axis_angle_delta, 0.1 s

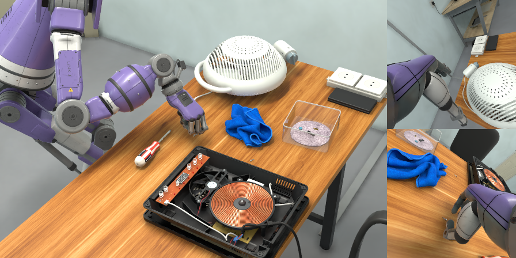R 378 -370 20, 0 0 -100, 58 -82 0, 9, tips 18 29 107, 18 63 108, 6 44 74, -10 40 66. L 564 -24 300, 0 0 -100, -100 0 0, 96, tips 15 12 123, 21 -106 124, 4 -106 125, -13 -107 122. Camera 162 -1713 1115, 12 77 -62, 98 -19 -4

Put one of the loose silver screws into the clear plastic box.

right position: 0.4 0.1 -1.6; rotation: 0.00 0.00 -1.00 1.0; gripper: 0.8; thumb: 0.0 0.2 0.0; index: 0.0 0.0 -0.1; middle: 0.0 0.0 0.1; ring: 0.0 0.0 0.1
left position: 0.0 0.0 0.0
